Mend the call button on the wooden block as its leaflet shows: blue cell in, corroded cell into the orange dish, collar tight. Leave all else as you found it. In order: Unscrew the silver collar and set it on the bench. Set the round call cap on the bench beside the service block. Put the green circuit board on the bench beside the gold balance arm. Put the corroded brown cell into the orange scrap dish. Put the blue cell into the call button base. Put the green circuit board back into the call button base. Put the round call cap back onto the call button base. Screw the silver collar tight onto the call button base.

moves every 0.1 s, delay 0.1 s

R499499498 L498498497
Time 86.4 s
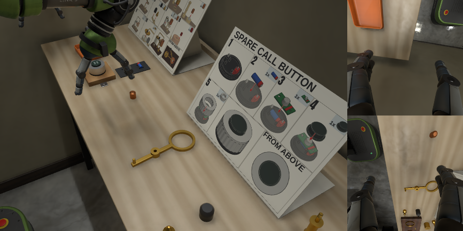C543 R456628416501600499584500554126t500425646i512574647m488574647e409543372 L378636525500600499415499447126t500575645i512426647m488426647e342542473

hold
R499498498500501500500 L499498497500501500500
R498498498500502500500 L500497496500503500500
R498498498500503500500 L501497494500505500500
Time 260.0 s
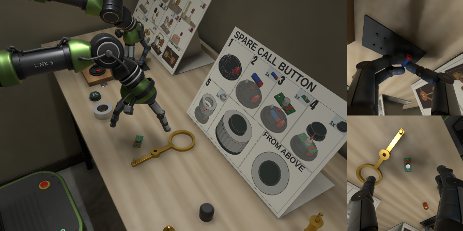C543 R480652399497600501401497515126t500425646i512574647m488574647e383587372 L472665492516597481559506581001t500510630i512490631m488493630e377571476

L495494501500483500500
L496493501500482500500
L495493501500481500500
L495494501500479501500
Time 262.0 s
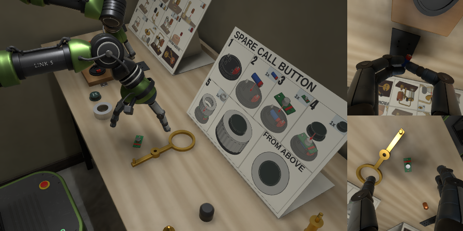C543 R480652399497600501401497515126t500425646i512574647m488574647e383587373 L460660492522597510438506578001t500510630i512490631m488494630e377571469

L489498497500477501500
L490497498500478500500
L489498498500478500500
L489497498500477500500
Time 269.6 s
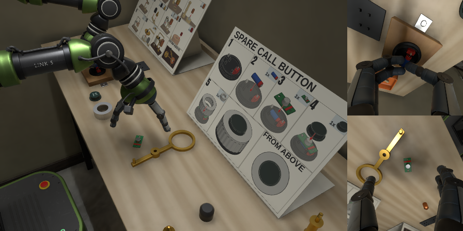C543 R480652399497600501401497515126t500425646i512574647m488574647e383587373 L432661482485597520434505425000t500508629i512490631m488494628e372574473

Lt500503500i500497500m500497501
Lt500505500i500496499m500495501
Lt500506500i500495500m500492502
Li500497500m500491503
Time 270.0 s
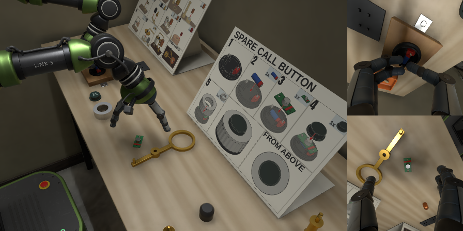C543 R480652399497600501401497515126t500425646i512574647m488574647e383587373 L432661482485597520434505425005t500512629i512487631m488492628e372574473

Lt500503500i500499500m500491503
Lm500492503
Lm500493503
Lm500500501
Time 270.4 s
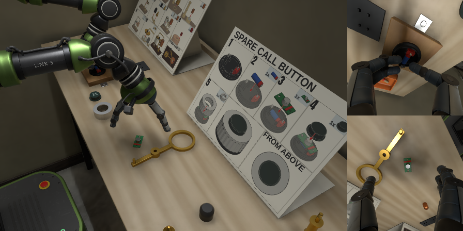C543 R480652399497600501401497515126t500425646i512574647m488574647e383587372 L432661482485597520434505425015t500516629i512485631m488483631e372574473

hold
Lm500503499
hold
hold
Lm500501500
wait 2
L499498500
L499497500
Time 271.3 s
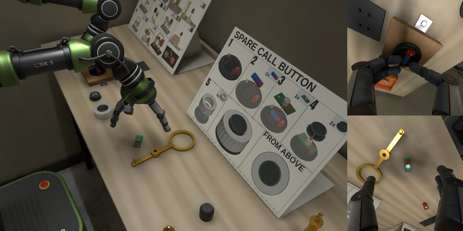C543 R480652399497600501401497515126t500425646i512574647m488574647e383587373 L432661482485597520434505425014t500516629i512485631m488485630e372574473

L498495499
L497495499
L496496498
L494497498
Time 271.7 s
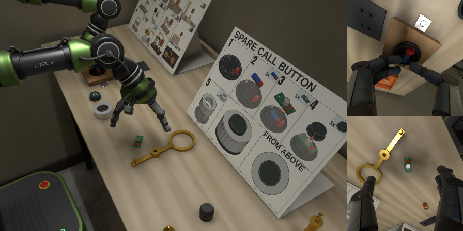C543 R480652399497600501401497515126t500425646i512574647m488574647e383587373 L432660482486597520434505425014t500516629i512485631m488485630e372575473

L493498497
L493499497
L494500497
L494500497
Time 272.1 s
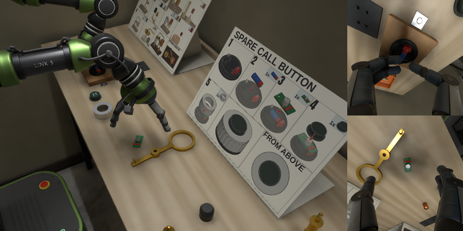C543 R480652399497600501401497515126t500425646i512574647m488574647e383587373 L430660481486597520434505425014t500516629i512485631m488485630e369576472

L494501497
L495501498
hold
hold
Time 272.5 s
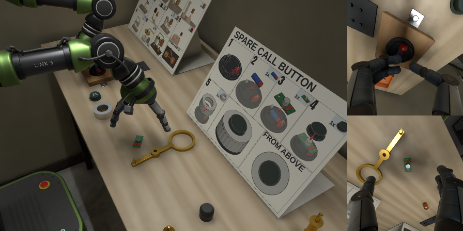C543 R480652399497600501401497515126t500425646i512574647m488574647e383587373 L428660480485597520434505425014t500516629i512485631m488485630e367577472

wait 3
L498500499
hold
L497501499
hold
L498501500
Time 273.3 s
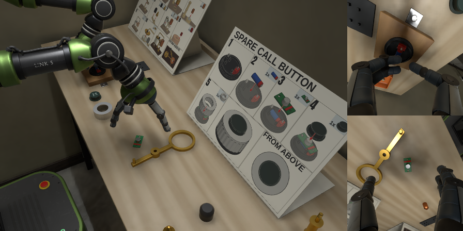C543 R480652399497600501401497515126t500425646i512574647m488574647e383587373 L428660480485597520434505425014t500516629i512485631m488485630e367577471

L499501500
L499502500
L499502500
L499502500
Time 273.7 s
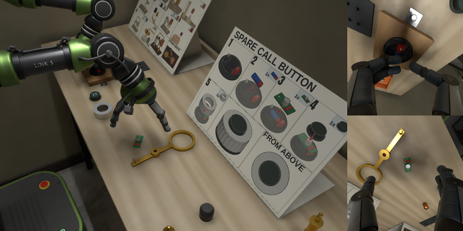C543 R480652399497600501401497515126t500425646i512574647m488574647e383587373 L428661480485597520434505425014t500516629i512485630m488485630e367577471

L498503500
Li500499501
L498503499
L499499500
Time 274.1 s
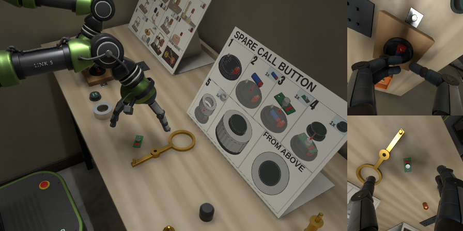C543 R480652399497600501401497515126t500425646i512574647m488574647e383587373 L428661480486597520434506425013t500516629i512486629m488485630e367577472

Li500498502
Li500498503
hold
hold
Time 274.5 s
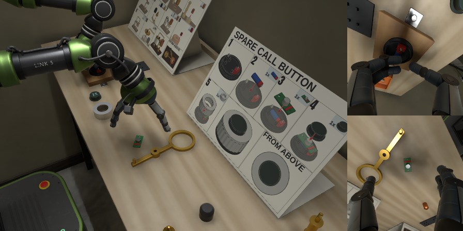C543 R480652399497600501401497515126t500425646i512574647m488574647e383587373 L428661480486597520434505425014t500516629i512486630m488485630e367577471

Li500498502
Rt500502500i500499500 L498500500
Rt500504501i500496501m500497501 L499499501
Rt500504500i500495500m500495500 L500497502
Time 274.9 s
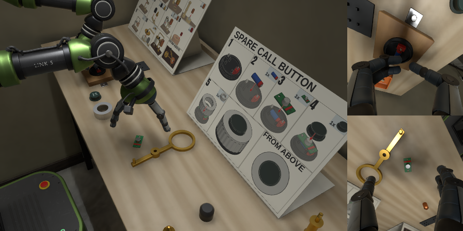C543 R480652399497600501401497515126t500426646i512574647m488574647e383587373 L428661480486597520434505425014t500516629i512486631m488485630e367577471

R499500500t500503499 L503494504
Rt500503499i500497499m500497499 L505491505i500498501
R498500500t500504499i500497499m500497499 L508491507500503499500i500500499
R498501500t500505500i500496500m500496500 L509492509499506499500i500501499
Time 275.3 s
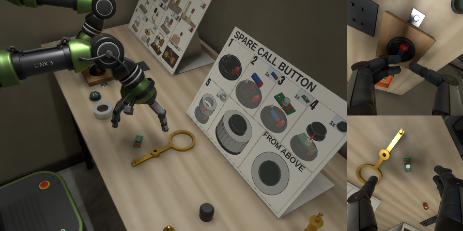C543 R480652399497600501401497515120t500431646i512568647m488568647e383587373 L429659481486597520434505425014t500516629i512484632m488485630e368577472

Rt500504500i500496500m500496500 L510495510499510499500
R498502500t500503501 L510497511499513499500
R499502500t500501500i500499500m500499500 L510498512499516499500
R499502500t500504500i500495500m500496500 L510498514499518499500
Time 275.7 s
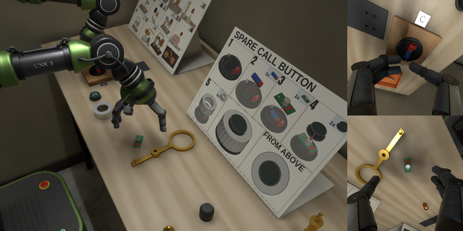C543 R479653399497600501401497515110t500436646i512563647m488564647e383587372 L433658484489597520427505432014t500516629i512484631m488485630e371575473

R498502500m500496500 L510499515499519499500
R498502499t500504500i500495500m500496500 L509498516499520499500
R498503499500500499500t500504500i500495500m500496500 L507499516499520499500
R498503499t500504500i500495500m500496500 L505498516499521499500
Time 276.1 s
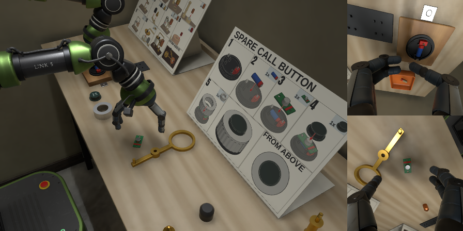C543 R479654399497600501401497515101t500441646i512558647m488559647e383587372 L437657490495598520412505453014t500516629i512485631m488485630e375572474

R498503500t500504500i500495500m500496500 L502498514499522499500
R498502500t500504500i500495500m500495500 L500498513498522500500t500501500i500500499m500499500
R498502500t500504500i500495500m500495500 L498498512498522500500
R498502500t500504500i500495500m500495500 L498497512498522501500t500503500i500498500m500497500
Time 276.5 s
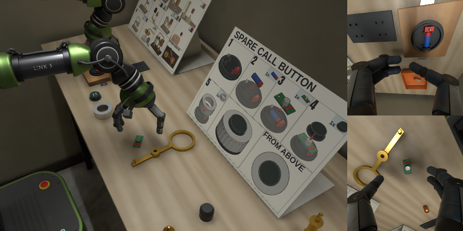C543 R479655399498600501401497515092t500445646i512553647m488555647e382587372 L439657495500598519404505474014t500516629i512485631m488485630e375573475

R498503500t500504500i500495500m500495500 L496497512498522501500t500502500m500498500
R498503500t500504500i500495500m500495500 L495497512498522501500t500504500i500496500m500496500
R498503500t500504500i500495499m500495500 L494497513498522501500i500496500
R498503500t500505499i500495497m500495500 L494496513499522501500t500505500i500494500m500495500
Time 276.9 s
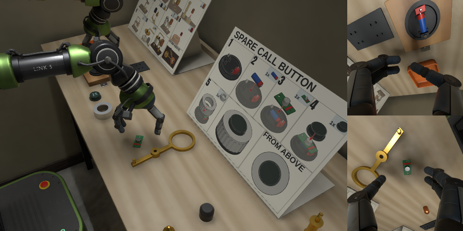C543 R479656398498600501401497515081t500450646i512547647m488549647e382587372 L438656499504599515400504500020t500519629i512483631m488482631e372574475

R498503501t500504499i500495495m500495498 L493497513499521501500m500496500
R498503501t500505497i500495493m500495496 L493497514498521501500t500505500i500495500m500495500
R498502500t500506494i500496494m500495494 L493497514498522501500t500504500i500496500m500495500
R498502500500500499500t500505493i500496493m500496493 L492496515498522501500t500505500i500495500m500495500
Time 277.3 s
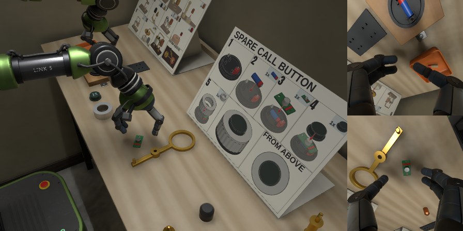C543 R478657399498600501401497515068t500455644i512539641m488542645e382587372 L437655503506599511403503526030t500524629i512477631m488477631e368576475

R498502499t500505493i500496494m500496493 L492496515498522501500t500505500i500495500m500495500
R498503500t500504493i500495493m500496493 L492496514498522501500t500505500i500495500m500495500
R499503500t500505493m500495493 L492496513499522501500t500505501i500495501m500495501
R499503500t500505494i500496498m500495495 L491496513499522501500t500505503i500495503m500495503
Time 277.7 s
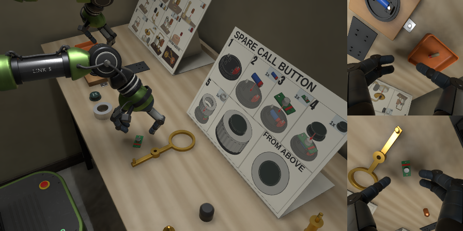C543 R478658399498600501401498515055t500463635i512533633m488536636e382587372 L435654508507600506414503551042t500530630i512471631m488471631e363579475

R499502499t500505496m500495497 L491496512500522502500t500505505i500495505m500495505
R498502499t500505498i500495500m500496499 L491496511500522502500t500506507i500494507m500494507
R498502499m500495500 L490495510500522501500t500505506i500495506m500495506
R498503500i500499499m500499499 L488495509501521501500t500505506i500495506m500495506
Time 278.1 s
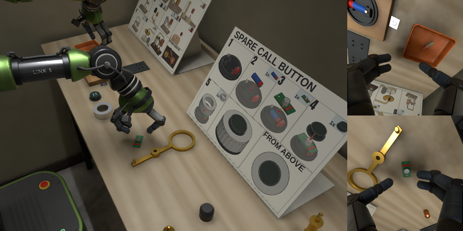C543 R478660399498600501401498515043t500469629i512529631m488530631e382587372 L432653512506600503430502572056t500537635i512464636m488464636e358581475

R498503500i500499500m500499500 L486495508501521501500t500504506i500496506m500496506
R498502500500499499500m500499500 L485495508501522501500t500504506i500496506m500496506
R499502500t500503499i500497500m500497500 L485495507501522501500t500504505i500496505m500496505
R499503500t500501500i500499500m500499500 L483494506501522501500t500505503i500496503m500496503
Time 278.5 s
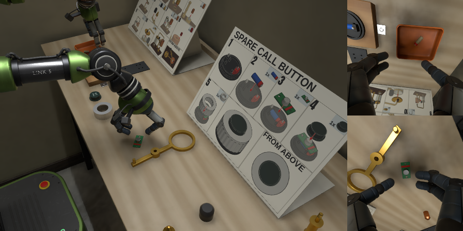C543 R478661399498600501401498515039t500471629i512527631m488527631e382587372 L428652515506600502451501587069t500544643i512457644m488457644e350583474

R499503500m500499500 L482494505501522501500t500505501i500495501m500495501
R499503499t500503499i500498499m500498499 L481493504500522501500t500504500
R498502499t500501500i500499500m500499500 L480493504500522501500t500506500i500494500m500494500
R498502499t500502500i500498500m500498500 L479493503501522501500t500506500i500494500m500494500
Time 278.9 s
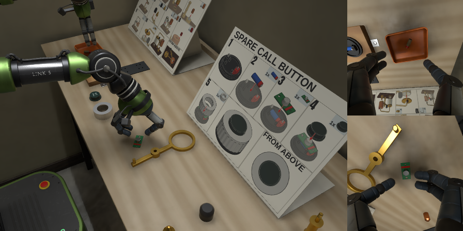C543 R478662399499600501401499514036t500473629i512525630m488526630e382587372 L423650517505600501476500597080t500549645i512452647m488452647e341585472

R498503500t500499501i500500501m500500501 L477493503501522501500t500507500i500493500m500493500
R498503500t500502500i500499500m500498500 L477493501501522501500
R499503500t500500501m500499500 L476493500501522501500t500506500i500494500m500494500
R499503500t500501500 L476493500501521501500t500506500i500494500m500494500
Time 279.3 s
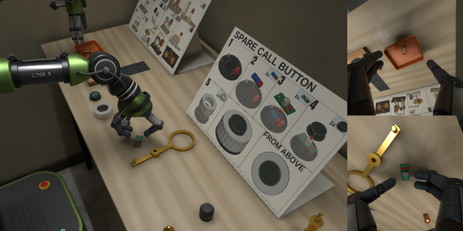C543 R477663398499600501401499514033t500474629i512524631m488524631e382587372 L415647518503600501503499600095t500557646i512445647m488445647e331587469

R499503500 L476493499500521501500t500507500i500493500m500493500
R498503499499500499500 L476493499500520501500t500505500m500495500
R498503499 L476493499501519501500t500506500i500494500m500494500
R498503499 L477494499501518501500t500506500i500494499m500494499
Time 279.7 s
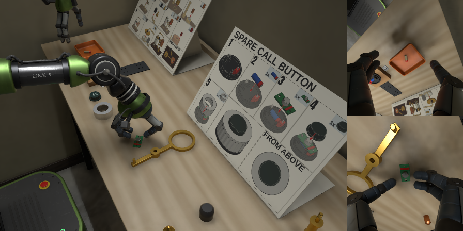C543 R477664399499600501401499514032t500475629i512524630m488524631e382587372 L407645517502600500528499596110t500564646i512437647m488437647e322587465

R498502500 L479494499501517501500t500505500i500494500m500495500
R499501500 L480494499500516501500t500505500i500494500m500494500
R499501500 L482495499500514501500m500496500
R499501500 L484495499500512501500t500503500i500497500m500497500
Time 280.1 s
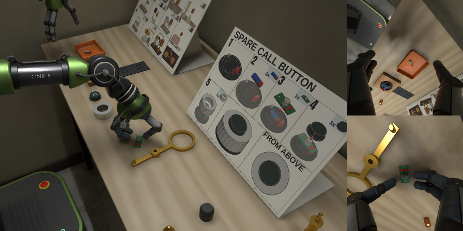C543 R477665398500600500401500514032t500475629i512524630m488524631e382587372 L399643517501600501550499587126t500572645i512428647m488428647e313586459

R499501500 L487496499500510501500i500499500
L490497499500508500500t500501500i500499500m500499500
L492498499500505500500t500501500
L494498499500503500500
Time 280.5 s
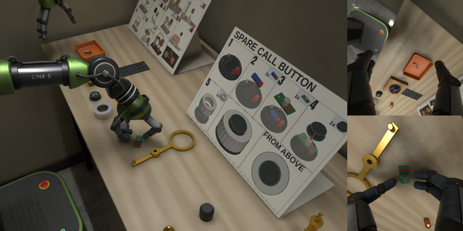C543 R476666398500600500401500514032t500475629i512524630m488524631e382587372 L395642517500600501559500581126t500575645i512426647m488426647e311585457

hold
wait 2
R499500499
hold
R499501499
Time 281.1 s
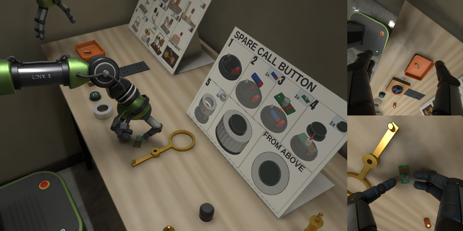C543 R477666398500600500401500514032t500475629i512524630m488524631e382587372 L394641517500600501561500579126t500575645i512426647m488426647e310585456

R499502499
R499504499
R499505500
R499505500
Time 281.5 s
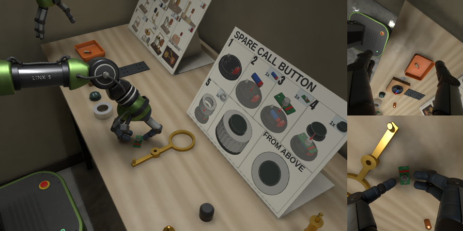C543 R476667398500600500401500514032t500475629i512524630m488524631e382587372 L393641517500600501561500579126t500575645i512426647m488426647e310585456

R500505500
R500505500
R499505500
R499503500
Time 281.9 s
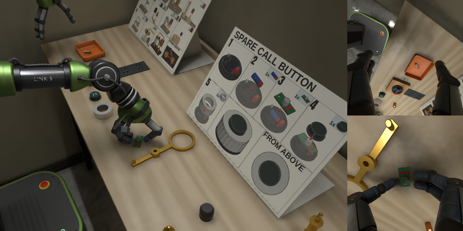C543 R477669398500600500401500514032t500475629i512524630m488524631e383587372 L394641517500600501561500579126t500575645i512426647m488426647e310585456

R499502500
hold
R499501500
hold
R499501500
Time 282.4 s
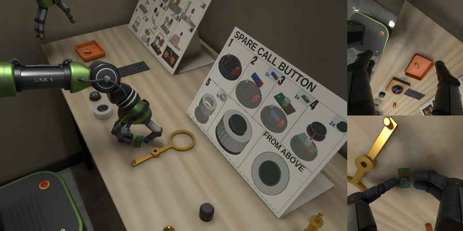C543 R477670399500600500401500514032t500475629i512524630m488524631e383587372 L393641517500600501561500579126t500575645i512426647m488426647e310585456

R499502500t500500501
hold
R499499500
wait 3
R499500499
hold
Rt500505500i500495500m500495500
hold
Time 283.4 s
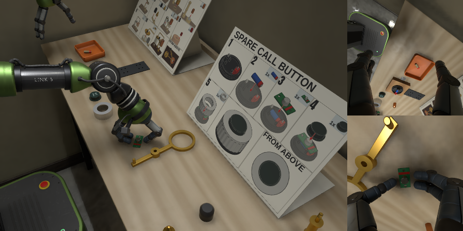C543 R477670399500600500401500514031t500475630i512524630m488524631e383587373 L393641517500600501561500579126t500575645i512426647m488426647e310585456

Rt500505500i500495500m500495500
Rt500505500i500495500m500495500
Rt500505500i500495500m500495500
Rt500505500i500495500m500495500
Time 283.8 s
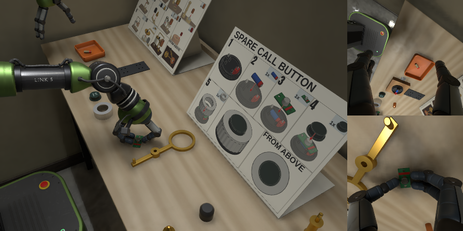C543 R477670399500600500401500514018t500482629i512517630m488517631e383587373 L394641517500600501561500579126t500575645i512426647m488426647e310585456

Rt500505500i500495500m500495500
Rt500501500i500499500m500499500
Rt500502498i500498498m500498498
Rt500504497i500497497m500497497
Ri500497498
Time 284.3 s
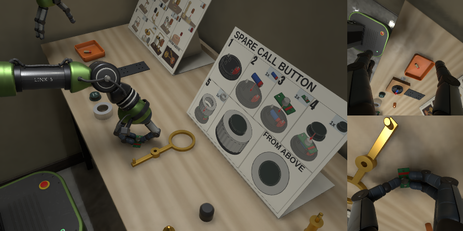C543 R477670399500600500401500514014t500484630i512515631m488515631e383587373 L393641517500600501561500579126t500575645i512426647m488426647e310585456

R499500500m500496498
Ri500496499
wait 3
R499499499
R499497499
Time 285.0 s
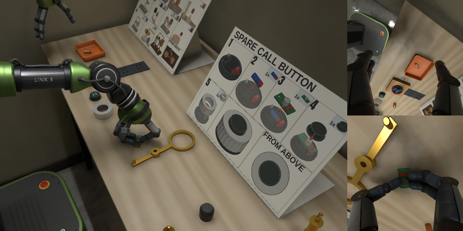C543 R476670399500600500401500514013t500485629i512515631m488515631e383587373 L393641517500600501561500579126t500575645i512426647m488426647e310585456

R499495499
R499493499
R499492499
R499493500
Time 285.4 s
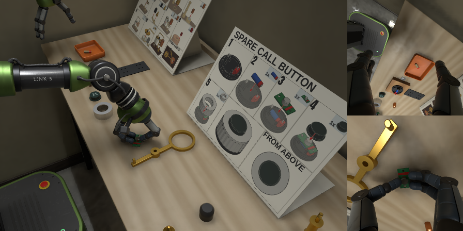C543 R476669398500600500401500514012t500485628i512514631m488515631e382587372 L394641517500600501561500579126t500575645i512426647m488426647e310585456

R499494500
hold
hold
hold
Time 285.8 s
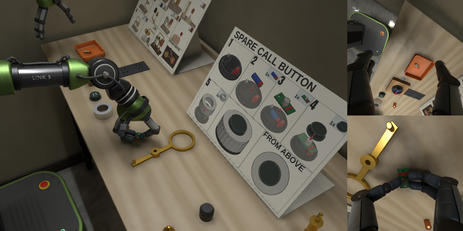C543 R476667399500600500401500514012t500485628i512514631m488514630e382587372 L394641517500600501561500579126t500575645i512426647m488426647e310585456

hold
hold
hold
R500500499t500503499i500496497
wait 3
